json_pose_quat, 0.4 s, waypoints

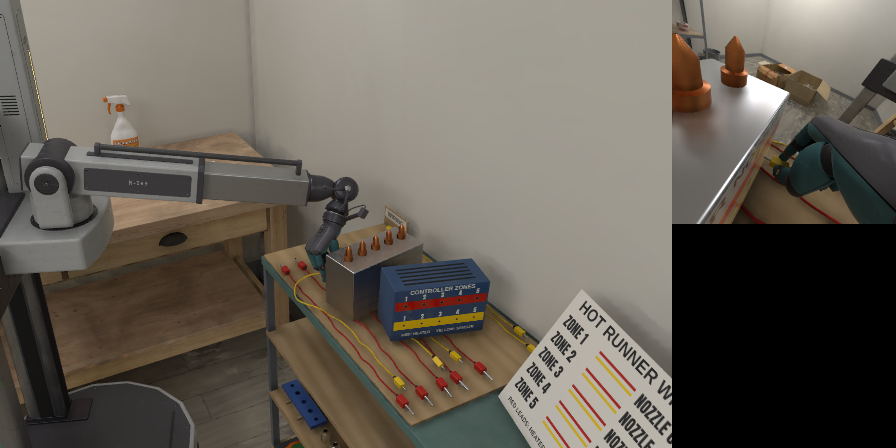R 717 -119 916, 17 -28 -94, -86 -50 0, 0, tips 16 43 121, 15 64 122, 7 33 71, -8 29 64, -17 31 56. Base. Camera 514 -1585 1884, 13 87 -48, 99 -14 1
{"arm": {"position": [0.717, -0.119, 0.916], "rotation": [0.082, 0.855, -0.491, 0.146], "gripper": 0.000, "thumb": [0.016, 0.043, 0.121], "index": [0.015, 0.064, 0.122], "middle": [0.007, 0.033, 0.071], "ring": [-0.008, 0.029, 0.064], "little": [-0.017, 0.031, 0.056]}, "base": [0.000, 0.000, 0.000]}

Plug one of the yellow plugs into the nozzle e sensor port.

{"arm": {"position": [0.719, -0.123, 0.915], "thumb": [0.023, 0.081, 0.095], "index": [0.024, 0.020, 0.099], "middle": [0.006, 0.033, 0.071], "ring": [-0.008, 0.028, 0.064], "little": [-0.016, 0.031, 0.057]}, "base": [0.000, 0.001, -0.001]}
